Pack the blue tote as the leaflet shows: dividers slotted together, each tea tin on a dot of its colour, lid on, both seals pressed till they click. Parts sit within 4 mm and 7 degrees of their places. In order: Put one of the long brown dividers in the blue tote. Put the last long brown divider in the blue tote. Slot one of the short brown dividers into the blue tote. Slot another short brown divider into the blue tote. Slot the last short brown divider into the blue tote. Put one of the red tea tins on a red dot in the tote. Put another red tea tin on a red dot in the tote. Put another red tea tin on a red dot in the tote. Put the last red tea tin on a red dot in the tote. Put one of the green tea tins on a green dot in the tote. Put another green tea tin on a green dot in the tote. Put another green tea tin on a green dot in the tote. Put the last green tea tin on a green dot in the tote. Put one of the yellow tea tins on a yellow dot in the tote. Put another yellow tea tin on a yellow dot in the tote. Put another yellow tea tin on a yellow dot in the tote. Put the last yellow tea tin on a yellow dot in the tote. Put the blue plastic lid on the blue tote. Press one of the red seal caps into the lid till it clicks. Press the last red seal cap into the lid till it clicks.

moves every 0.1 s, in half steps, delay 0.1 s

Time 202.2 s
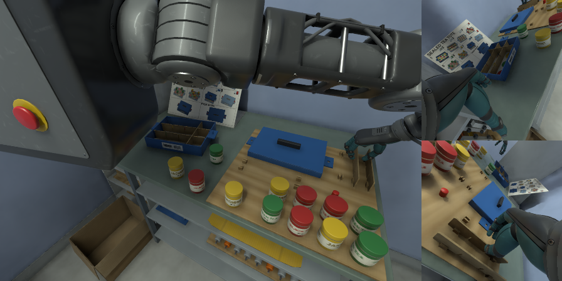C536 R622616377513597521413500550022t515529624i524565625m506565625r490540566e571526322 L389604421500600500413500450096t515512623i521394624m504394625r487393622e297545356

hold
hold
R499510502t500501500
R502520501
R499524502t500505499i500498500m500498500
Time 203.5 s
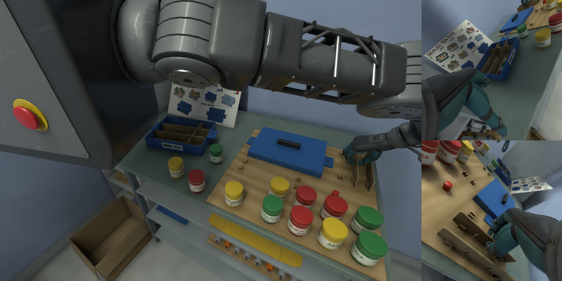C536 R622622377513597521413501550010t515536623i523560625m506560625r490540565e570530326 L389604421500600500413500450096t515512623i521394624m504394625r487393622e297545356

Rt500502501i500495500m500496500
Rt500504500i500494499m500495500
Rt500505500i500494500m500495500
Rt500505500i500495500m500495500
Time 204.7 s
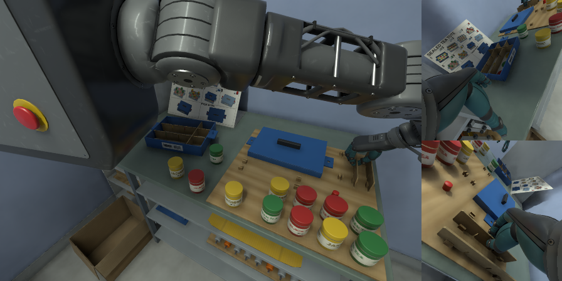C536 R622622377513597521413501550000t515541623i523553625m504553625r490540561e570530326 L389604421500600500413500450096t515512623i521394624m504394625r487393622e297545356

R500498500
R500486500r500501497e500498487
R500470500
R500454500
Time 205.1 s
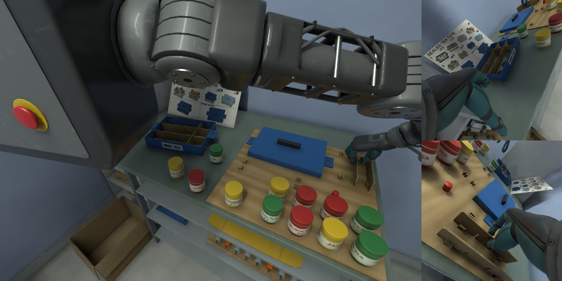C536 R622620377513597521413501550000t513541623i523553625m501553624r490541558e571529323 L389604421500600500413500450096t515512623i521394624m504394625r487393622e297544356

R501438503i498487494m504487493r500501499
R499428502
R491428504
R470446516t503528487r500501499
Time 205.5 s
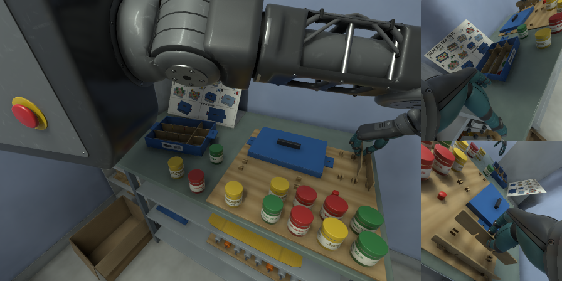C536 R622607378513597521413501550000t515541624i524553625m504553624r490542557e571519315 L389604421500600500413500450096t515512623i521394624m504394625r487393622e297544356

R446468527501498503500
R433486531
R429496532500498500500
R428498533500498500500
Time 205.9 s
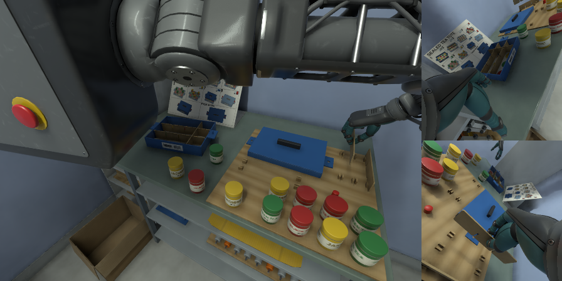C536 R610600383512597521413500549000t515541624i524553625m505553625r490543556e571513309 L389604421500600500413500450096t515512623i521394624m504394625r487393622e297544356

R427500535500496500500
R427500535
R428500533501498503500
R429498532501498503500
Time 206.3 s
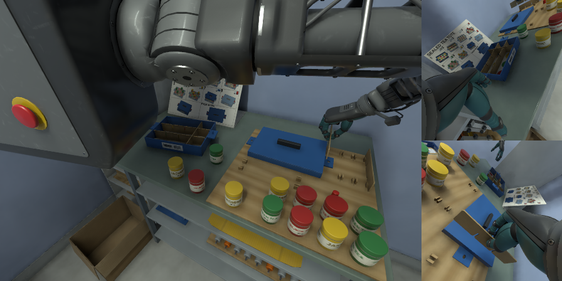C536 R594600391512597521412501548000t515541624i524553625m505553625r490543556e570510306 L389604421500600500413500450096t515512623i521394624m504394625r487393622e297544356

R428498533500496500500
R429500536
R429500536502498501500
R428500533502498501500
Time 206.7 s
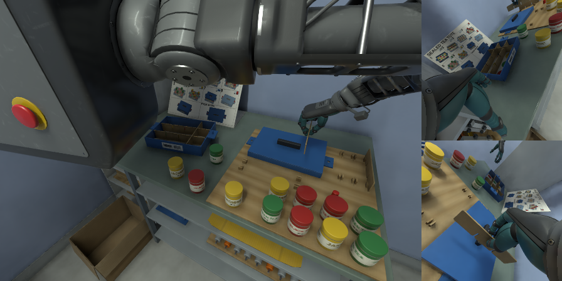C536 R581600397512597521411501546000t515541624i524553625m505553625r490543556e570510306 L389604421500600500413500450096t515512623i521394624m504394625r487393622e297544356

R428498533500496500500
R428498533
R429500534
R430500532501498503500
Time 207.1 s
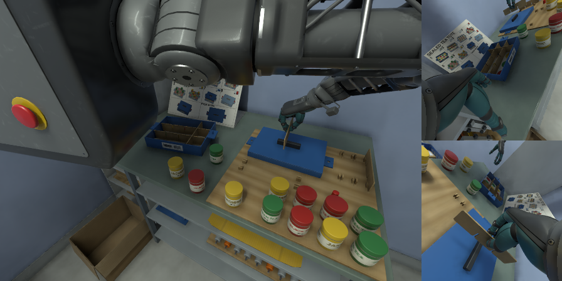C536 R564600405512597522410501544000t515541624i524553625m505553625r490543556e571512309 L389604421500600500413500450096t515512623i521394624m504394625r487393622e297544356

R429498532501496503500
R428498533500496500500i496486493
R429500536
R427500535500498500500
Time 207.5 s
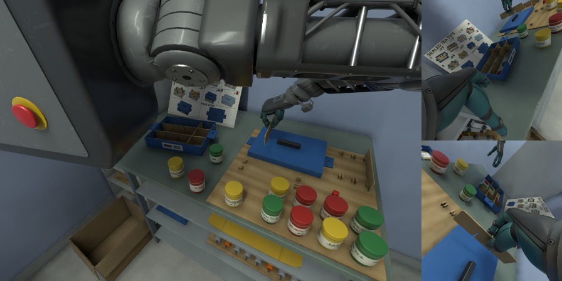C536 R548600412511597522409500542000t515541624i524553625m505553625r490543556e572517314 L389604421500600500413500450096t515512623i521394624m504394625r487393622e297544356

R426500532502496501500
R425500530502496501500
R425500525502496501500
R424500523501494503500
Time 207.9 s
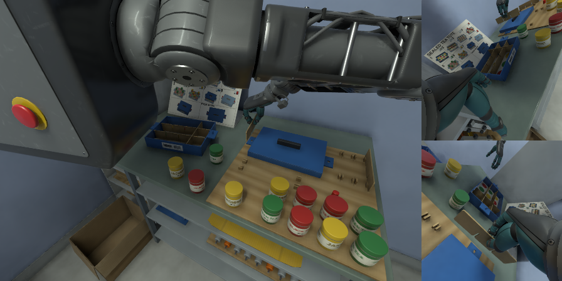C536 R532600419510597523408500540000t515541624i524553625m505553625r490543556e572523321 L389604421500600500413500450096t515512623i521394624m504394625r487393622e297544356

R423500520501494503500e498522539
R422500522499494502500
R424498523502494501500
R424500523502496501500
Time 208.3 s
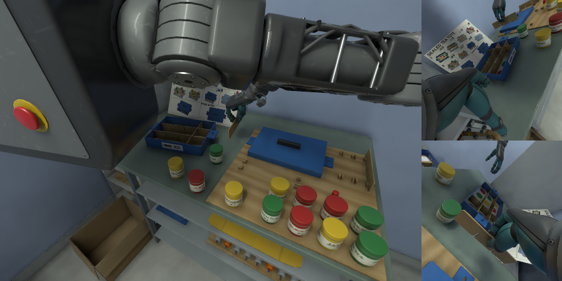C536 R516600424508597523407499536000t515541624i524553625m505553625r490543556e571529330 L389604421500600500413500450096t515512623i521394624m504394625r487393622e297545356

R423500520501496503500
R425500521501494503500
R424500523501494503500
R424500523501494503500e481524556
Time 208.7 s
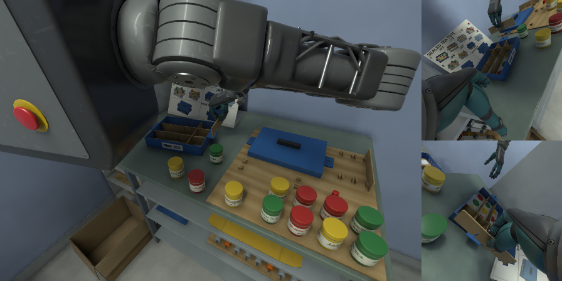C536 R499600428505597524405497532000t515541624i524553625m505553625r490543556e568535340 L389604421500600500413500450096t515512623i521394624m504394625r487393622e297545356

R424500523502494501500
R424500523502494501500
R422502522
R422500522501496503500
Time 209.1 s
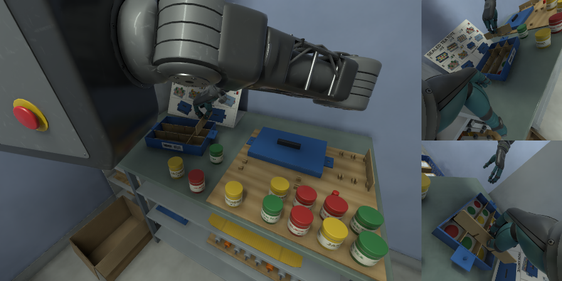C536 R485600433504597525404496529000t515541624i524553625m505553625r490543556e564539349 L389604421500600500413500450096t515512623i521394624m504394625r487393622e297545356

R424500523501494503500
R424500523502494501500
R427502522502494501500
R440516517t502527486
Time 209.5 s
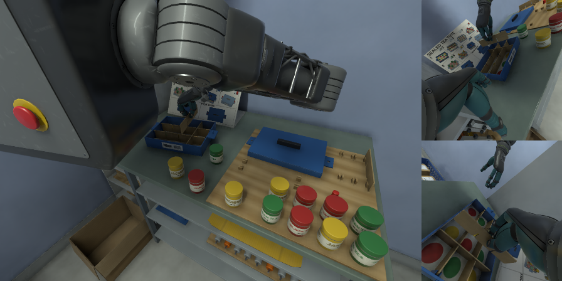C536 R466600438501597526403495525000t515541624i524553625m505553625r490543556e554546364 L389604421500600500413500450096t515512623i521394624m504394625r487393622e297545356

R456528512501496503500
R475532505e481512515
R492528503500500500500
R500518500
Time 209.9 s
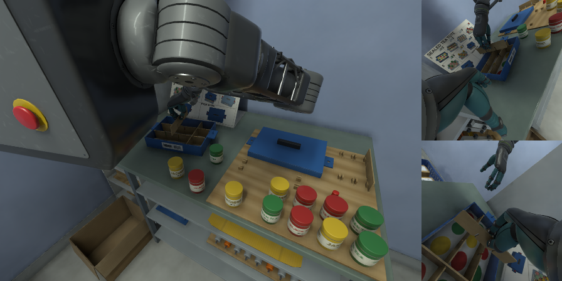C536 R458605440499597526403494522000t514541624i524553625m505553625r490543556e550549367 L389604421500600500413500450096t515512623i521394624m504394625r487393622e297545356

hold
hold
hold
R503504499502504501500
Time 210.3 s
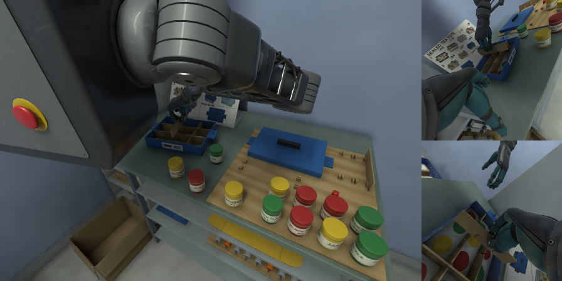C536 R458607440500597526403494523000t514541623i524553624m505553625r490543556e550550367 L389604421500600500413500450096t515512623i521394624m504394625r487393622e297544356

R504510497501508503500
R502512496501510503500
R504510497501510503500
R503510499502506501500
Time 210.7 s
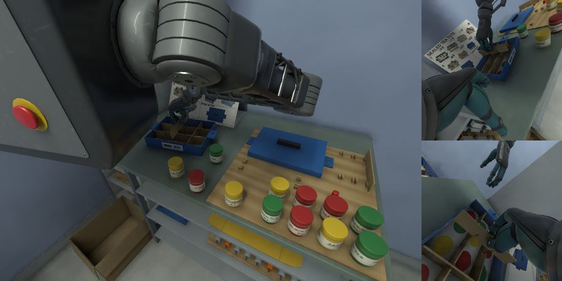C536 R458609440500596526404492528000t514541623i524553624m505553625r490543556e550552365 L389604421500600500413500450096t515512623i521394624m504394625r487393622e297544356

R503510499
R500510500
R499510502
R499510502
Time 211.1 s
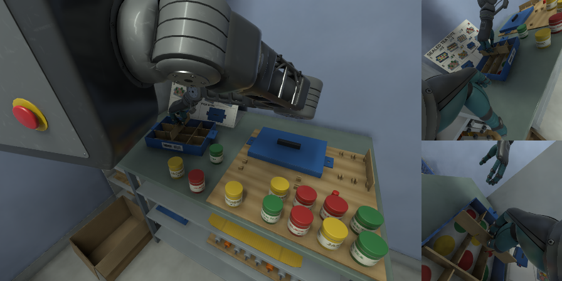C536 R459611440500596527405492530000t514541623i524553624m505553625r490543556e550553364 L389604421500600500413500450096t515512623i521394624m504394625r487393622e297544356

R500510500
R500510500
R500510500
hold
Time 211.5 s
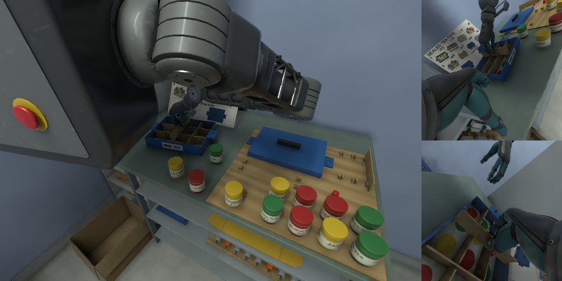C536 R459613440500596527405492530000t514541623i524553624m505553625r490543556e549553364 L389604421500600500413500450096t515512623i521394624m504394625r487393622e297544356

hold
hold
R500504500
R500508500499500502500
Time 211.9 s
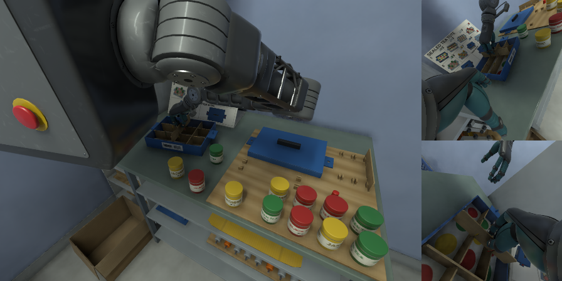C536 R459614440500596527405492530000t514541623i524553624m505553625r490543556e549554364 L389604421500600500413500450096t515512623i521394624m504394625r487393622e297544356

R501510498
R500510500
R500510500500498500500
R500510500
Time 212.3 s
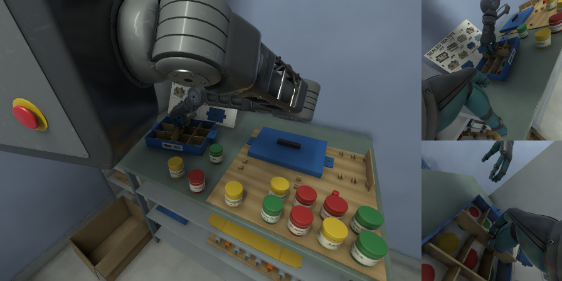C536 R459616440500596527405491530000t514541623i524553624m505553625r490543556e549554364 L389604421500600500413500450096t515512623i521394624m504394625r487393622e297544356

R500510500
R498510499
R500512500
R500514500
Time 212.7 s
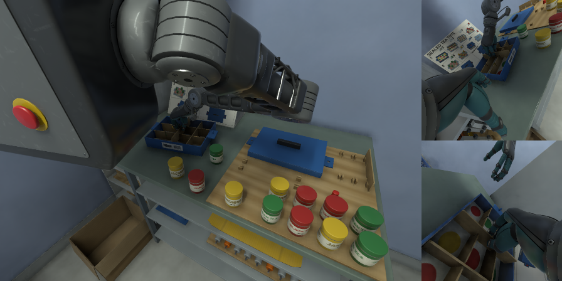C536 R458619440499596527405491529000t514541623i524553624m505553625r490543556e548555364 L389604421500600500413500450096t515512623i521394624m504394625r487393622e297544356

R500514500
R500512500
R500510500m500486492
R500510500
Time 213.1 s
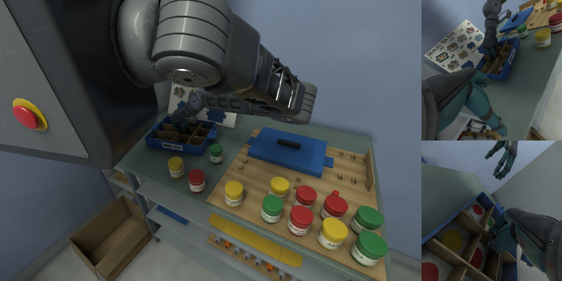C536 R458621440499596527405491529000t514541623i524553624m506553625r490543556e548556364 L389604421500600500413500450096t515512623i521394624m504394625r487393622e297544356

R500508500t502527487i496485493m499487492
R500506500m497490495
Ri498486494m497491495
Ri501488495m497490495
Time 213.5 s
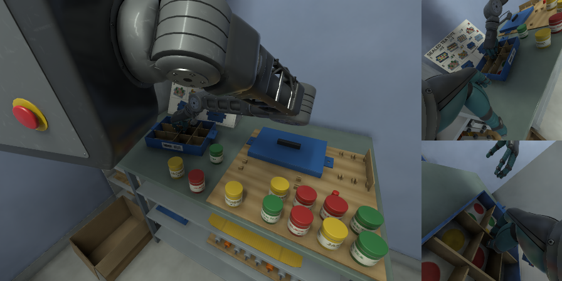C536 R458623440499596527405491529000t514541623i520553624m507553625r490543556e547556364 L389604421500600500413500450096t515512623i521394624m504394625r487393622e297544356

R500500500t503527487i500487494m498488493
hold
hold
R500500500498504499500
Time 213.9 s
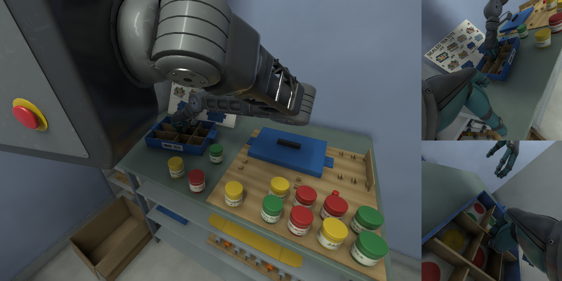C536 R458623440499596527405491529000t514541624i521553625m509553624r490543556e547556364 L389604421500600500413500450096t515512623i521394624m504394625r487393622e297544356

R500500500500506500500
R500500500500506500500
R500500500500506500500
R500500500
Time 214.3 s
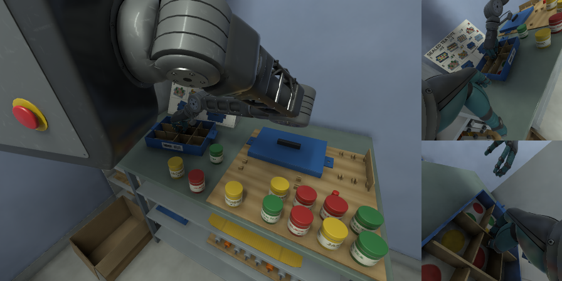C536 R459623440501597526406492533000t514541624i521553625m509553624r490543556e547557363 L389604421500600500413500450096t515512623i521394624m504394625r487393622e297544356

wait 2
Rt501514495i500493498m498494497
Rt500499500i500499500m500499500
Rt500498500i500502500m500502500
Rt500496500i500504500m501504500
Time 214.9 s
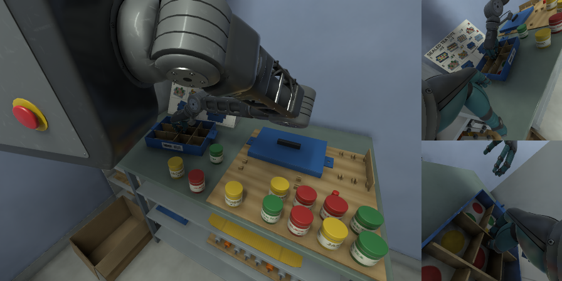C536 R458623440501596526406491534001t514538624i522553625m509554625r490543556e547558363 L389604421500600500413500450096t515512623i521394624m504394625r487393622e297544356

Rt500491500i500513501m501512500r500499502
Rt500489500i501512500m500512500r500499505
Rt500492500i501508500m498508500r500499505
Ri501503500r500499506
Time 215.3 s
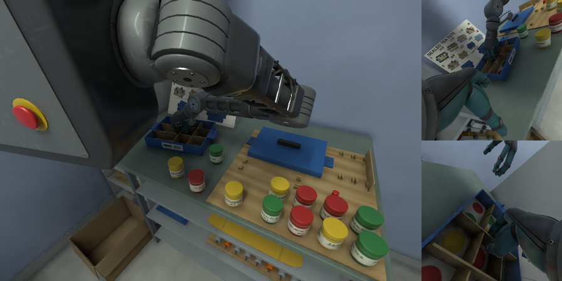C536 R459623440501596526406492534023t514528624i523565625m509566625r490542560e547558363 L389604421500600500413500450096t515512623i521394624m504394625r487393622e297544356

Rm498500500r500499505
Rr500499504
hold
Rr500500501
Rr500500501
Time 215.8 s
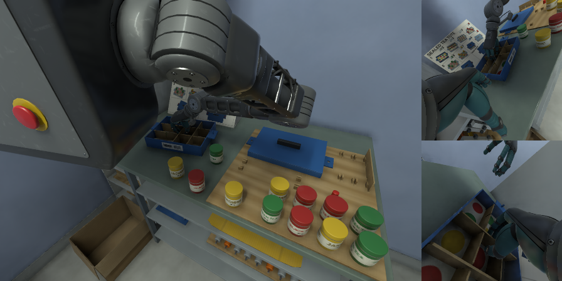C536 R459623440501596526406492534024t515527624i523566625m507566625r490540566e547558363 L389604421500600500413500450096t515512623i521394624m504394625r487393622e297544356

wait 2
R500486500
R500470500
R500450500
R503440499
